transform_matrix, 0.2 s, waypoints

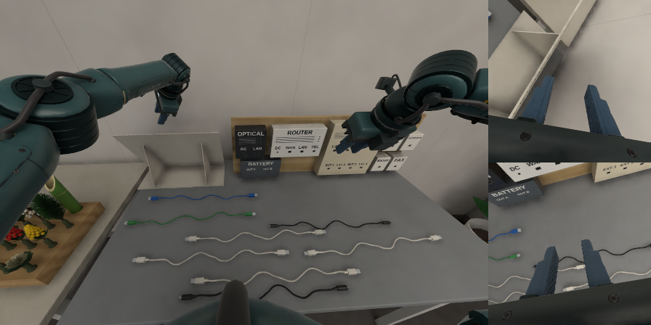R 466 -292 1110, 52 -1 -85, 0 -100 1, 30. L 709 276 1116, 36 56 -75, 75 31 59, 40. Base. Camera 116 -4 1334, 80 -4 -60, -5 -100 0
right matrix: 0.853 -0.002 0.523 0.466 0.001 -1.000 -0.006 -0.292 0.523 0.005 -0.852 1.110; gripper: 0.030
left matrix: -0.562 0.747 0.356 0.709 0.767 0.308 0.563 0.276 0.310 0.589 -0.746 1.116; gripper: 0.040
base: 0.000 0.000 0.000

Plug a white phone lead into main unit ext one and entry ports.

right matrix: 0.853 -0.002 0.523 0.466 0.001 -1.000 -0.006 -0.292 0.523 0.005 -0.853 1.110
left matrix: -0.330 0.874 0.357 0.709 0.822 0.081 0.563 0.276 0.464 0.480 -0.745 1.116
